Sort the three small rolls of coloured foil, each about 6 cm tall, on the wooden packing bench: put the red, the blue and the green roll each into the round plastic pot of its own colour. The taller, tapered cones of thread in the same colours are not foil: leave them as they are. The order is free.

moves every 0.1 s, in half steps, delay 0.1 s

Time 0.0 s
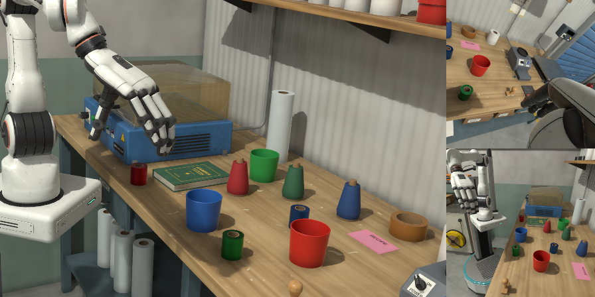C518 R458595544499600502597502476137t521485675i530648677m506649678r482650673l460647646e372533635

hold
Ri499500500m500498500
Ri497500500m500473498r500485502l500497502
Ri494500500m501437479r501441491l502469509
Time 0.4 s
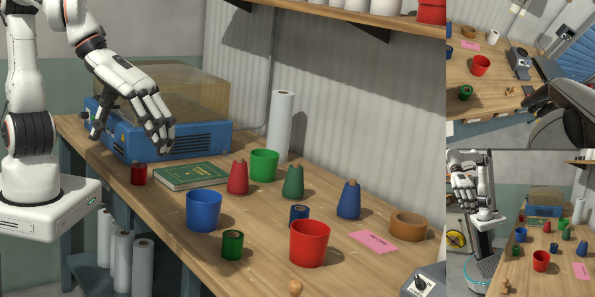C518 R458595544499600502597502476137t521485675i529648677m506641678r482646673l460646646e372533635

Ri493500499m502423446r502417458l509424494
Rm503446439r503430425l510414454
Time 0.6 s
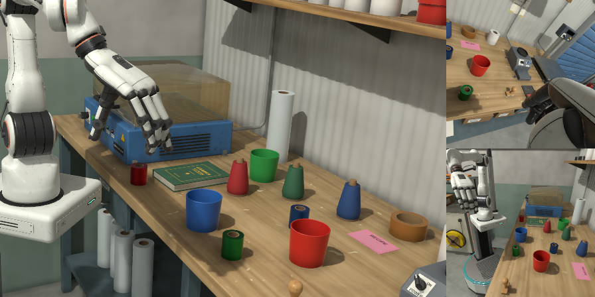C518 R458595544499600502597502476118t521485675i525648677m506599666r483607670l462626654e372533635

Rm502478457r502469435l506446436
Rm501496484l501487452
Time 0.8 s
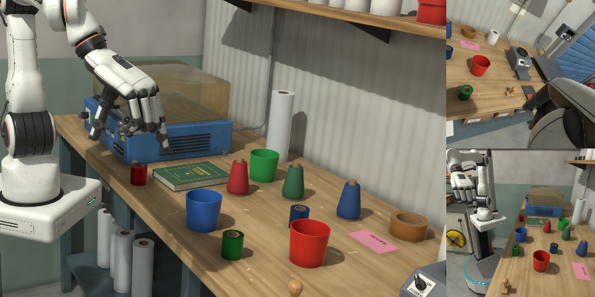C518 R458595544499600502597502476099t521484675i522644678m508564619r485557614l469557621e372533635

R500500500m500499491r501500492l499502479
Ri500501500r501500497l501502491
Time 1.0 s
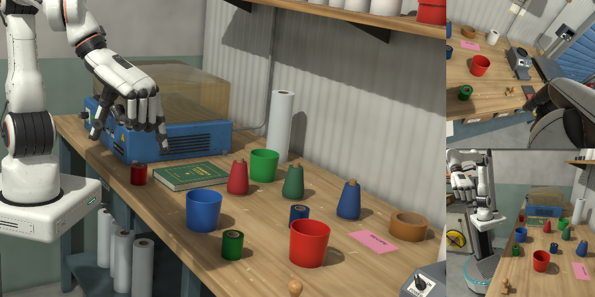C518 R458595544499600502597502476098t521484675i522643678m509562611r485557596l469555591e372533635

R510504507500502500500t500506501i500496500
R525512516500506500500t500511501i500490500
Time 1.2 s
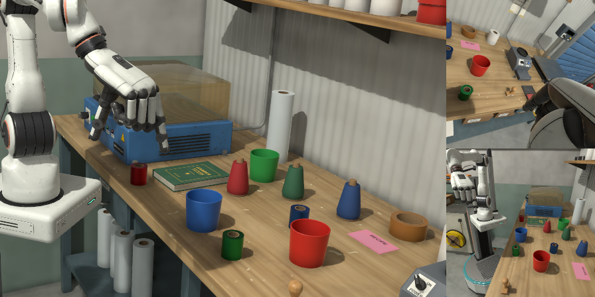C518 R458595544499600502597502476097t521484675i522643678m508562606r486557595l469556586e372533635

R544526524500510500500t500513501i500488500
R558540532500514500500t500513500i500489499
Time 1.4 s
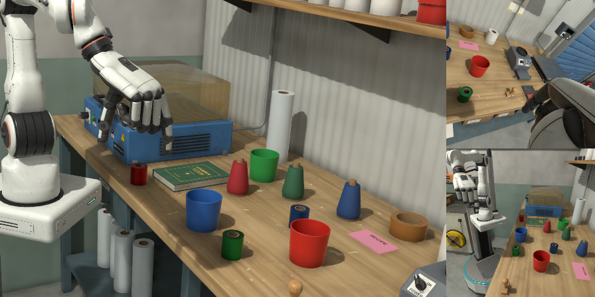C518 R462597546498600503596502473084t522493676i522635678m508562606r486557594l470556584e371533635

R569552538498518499500t500512500i500488500
R576558542498518499500t500512500i500488500
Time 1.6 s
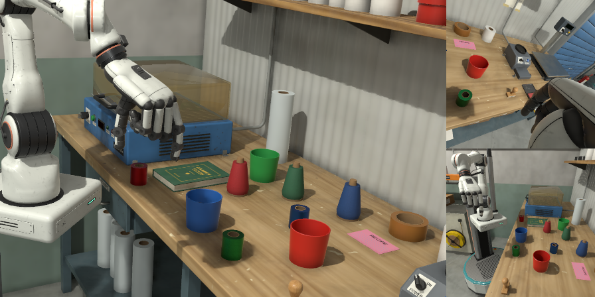C518 R469602550498600503594503467073t522501677i522628678m508562606r486557594l470556584e370533634

R577562543500518497500t500513500i500487500
R574568541498520496500t500512500i500495500
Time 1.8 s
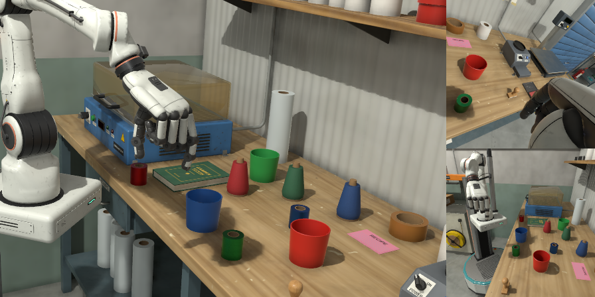C518 R479610556498600503591504459058t522511677i522617678m508562606r486557594l470556584e370533629

R571572539498520496500t500510500i500495500
R569572540500520497500t500502500i500495500m500500499
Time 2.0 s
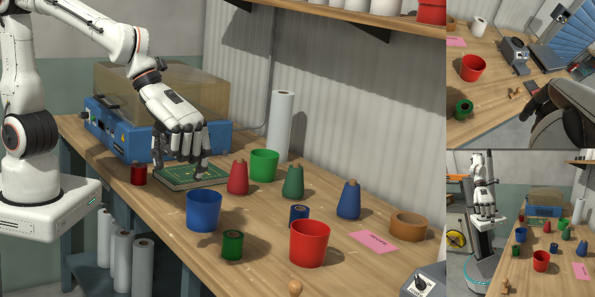C518 R485616559498600503588503453051t522516677i522615678m508562606r486557594l470556584e370532627

R571574542500520497500t501511499i501483498m500500496r500501497l500500497
R574574541498520496500t500502500i500499500m501500500r499500500l500499500
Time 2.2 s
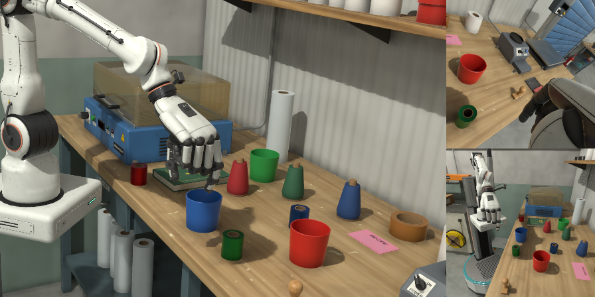C518 R493624563498600503584504446047t522519677i522611678m508562605r486557594l470556584e375532623

R576574542500520497500t500510500i500494500m500500499r500500499l500500499
R576574542500518497500t499497500i499508501m500500502r500500502l500500502
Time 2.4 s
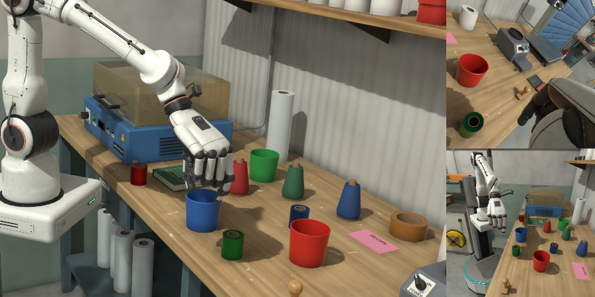C518 R501632568498600503580503440040t522524676i522607677m509562604r486557593l470555583e381531619

R571570542500518497500
R560558536498516496500
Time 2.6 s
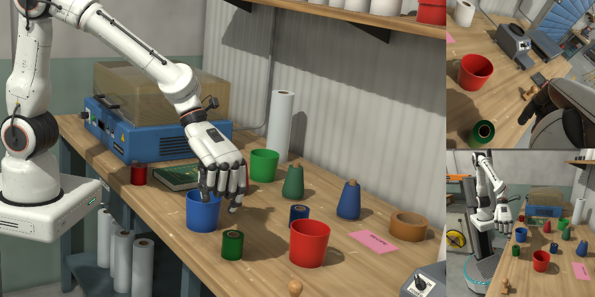C518 R510641573499600503576503435039t521525676i522608678m509562605r486557593l469556584e391532616

R544544527498512496500
R529530518500508497500
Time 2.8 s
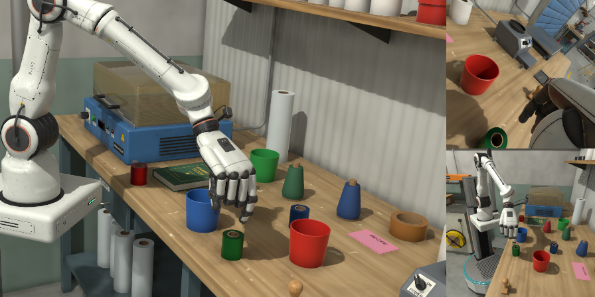C518 R516647576499600503572503430044t521522676i522612678m509562605r486557594l469556585e399533615

R515516511l501500500
R504504505500502500500
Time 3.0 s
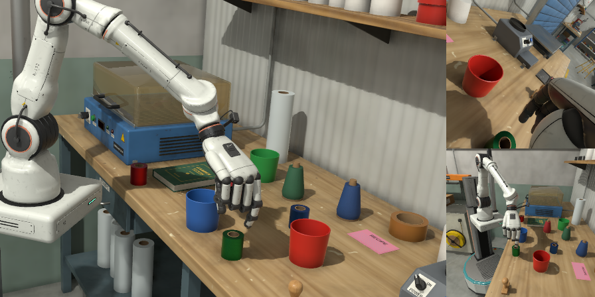C518 R519650578500600503570502429044t521521676i522612678m509562605r486557594l469556585e404534615

R499498502
hold
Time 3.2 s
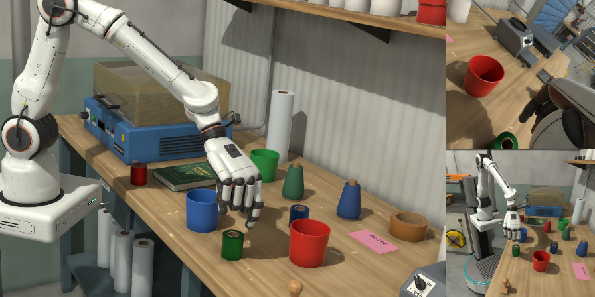C518 R519650579499600503570502428045t521521676i522612678m509562605r486557594l470556585e405535615

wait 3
R497498498
hold
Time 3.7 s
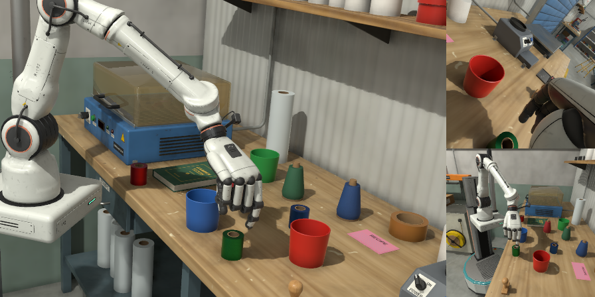C518 R519650579499600503570502428045t521521676i522612678m509562605r486557594l470556585e405535615

hold
R497502500
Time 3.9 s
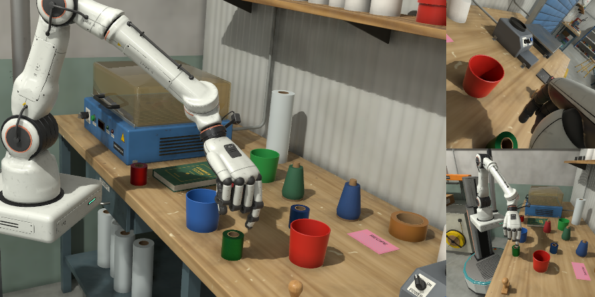C518 R519650578500600503570502428045t521521676i522612678m509562605r486557594l470556585e405535615

R496520499
R494540498
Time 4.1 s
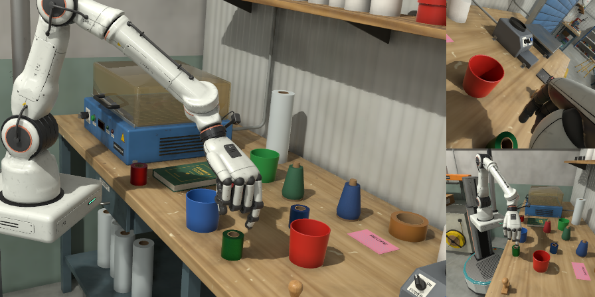C518 R519650578500600503570502428045t521521676i522612678m509562605r486557594l470556585e405535615

R495550496
R497546498
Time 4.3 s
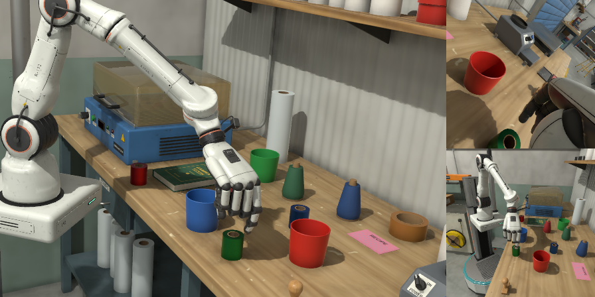C518 R518656578499600503570503428045t521521676i522612678m509562605r486557594l470556585e409536614

R497536500
R496524502
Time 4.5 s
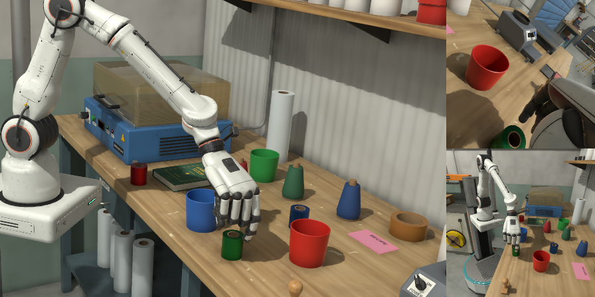C518 R518660578499600503570503428045t521521676i522612678m509562605r486557594l470556585e410536614

hold
hold
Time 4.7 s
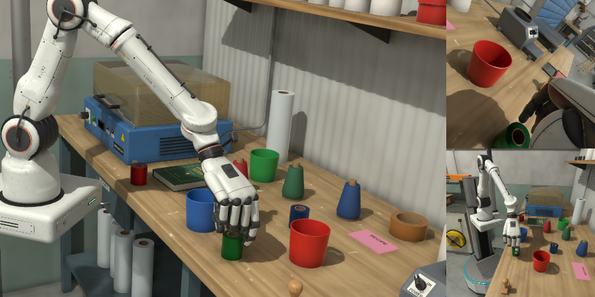C518 R518663578499600503570503428045t521521676i522612678m509562605r486557594l470556585e411537614

R498498499
hold
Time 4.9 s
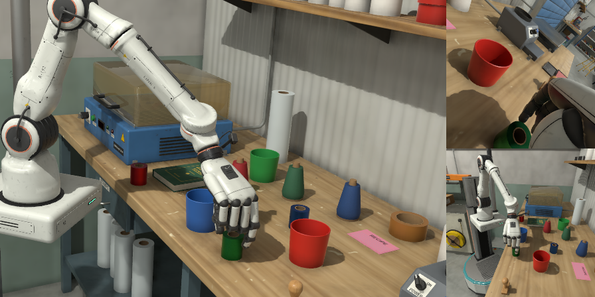C518 R518663578499600503570502428045t521521676i522612678m509562605r486557594l470556585e412537614

Rt500503500i500497500
Rt500506500i500495500
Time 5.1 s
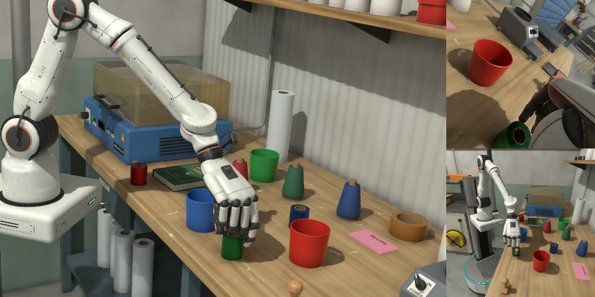C518 R518663578499600503570502428045t521521676i522612678m509562605r486557594l470556585e412537614

hold
Rt500505500i500495500
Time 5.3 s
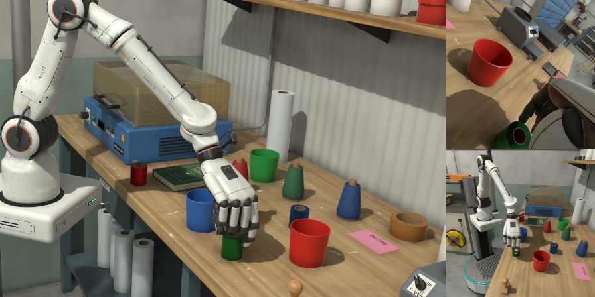C518 R518663578499600503570502428041t521524676i522609678m509562605r486557594l470556585e412537614

Rt500504500i500495500
Ri500495500
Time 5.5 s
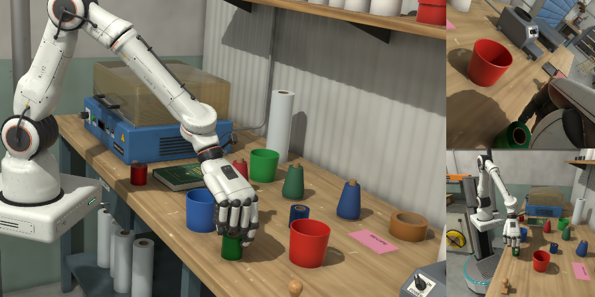C518 R518663578499600503570502428036t521527676i522607678m509562605r486557594l470556585e412537614

Rt500503500i500495500
Rt500504501i499501500
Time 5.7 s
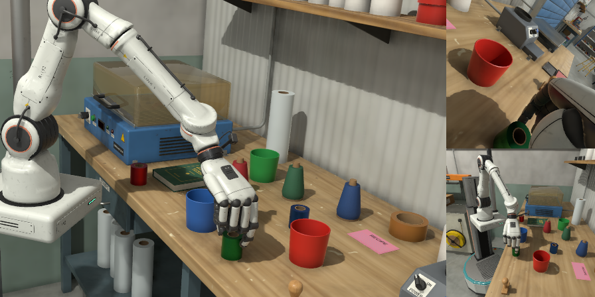C518 R518663578499600503570502428033t521529676i522604678m509562605r486557594l470556585e412537614

R497496500t500499501
R497484500t501507499i501491498m500500498r500500498l500500499
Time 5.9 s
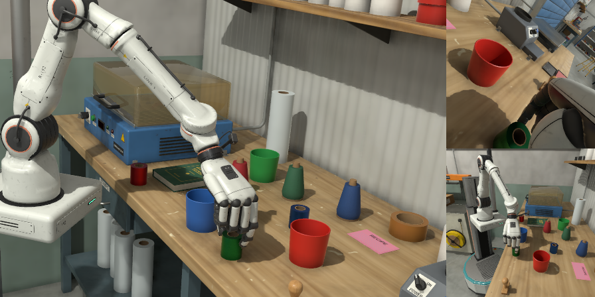C518 R518663578499600503570502428031t521530677i521604678m509562605r486557594l470556585e412537614

R499472504t501516496i502480496m500499495r500500496l500500496
R502456521501498498500t502525494i503473494r500500496l501500496
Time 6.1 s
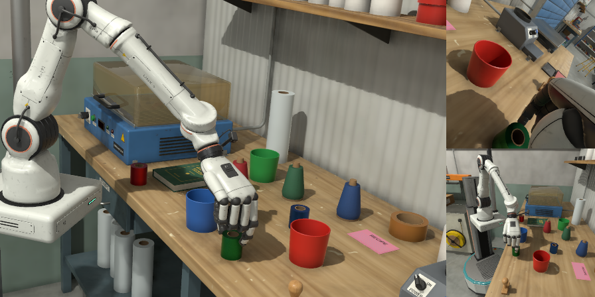C518 R518661578500600503569502428029t521531677i522601678m509562604r486557593l470556584e411536614

R507446542500494500500m500500495r500500496l501501496
R510446554500494500500t502525494m500500495r500500496l501501496
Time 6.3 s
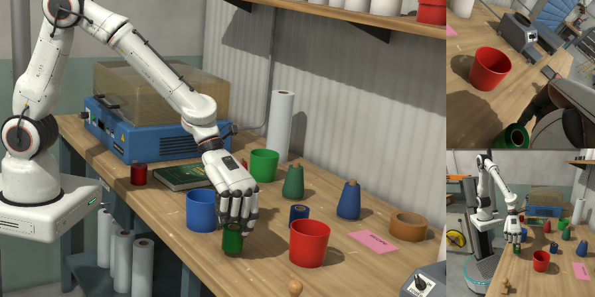C518 R519656581500600503570502429028t521532676i522600678m509561601r486557590l470556581e408536615

R513458561500494500500r500500496
R509468556500494500500m500500496r500501496l500501497
